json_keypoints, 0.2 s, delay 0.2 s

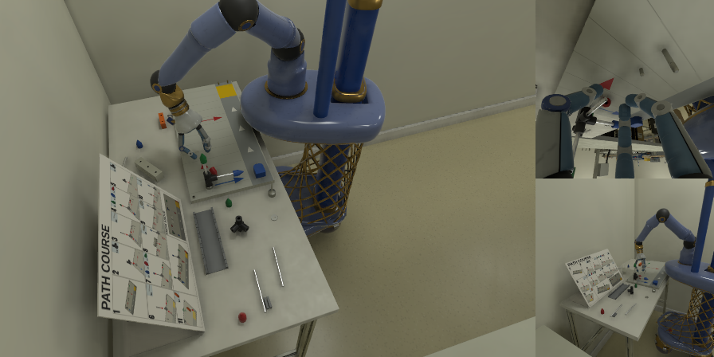R 329 271 67, -39 18 -90, -81 -54 24, 25, tips 0 -43 147, 8 5 147, -7 4 146. Base. Camera 69 1065 868, 4 -64 -77, -100 -5 -1
{"arm": {"points": [375.9, 249.9, 176.0, 347.5, 283.5, 62.1, 311.4, 259.2, 72.8], "thumb": [0.0, -42.8, 146.8], "index": [8.5, 4.9, 146.8], "middle": [-7.4, 4.3, 146.4]}, "base": [0.0, 0.0, 0.000]}

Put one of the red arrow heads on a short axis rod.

{"arm": {"points": [372.1, 256.7, 168.3, 341.8, 288.9, 54.8, 309.0, 266.4, 64.6], "thumb": [0.0, -42.8, 146.7], "index": [5.5, 3.2, 145.9], "middle": [-5.4, 2.7, 145.6]}}
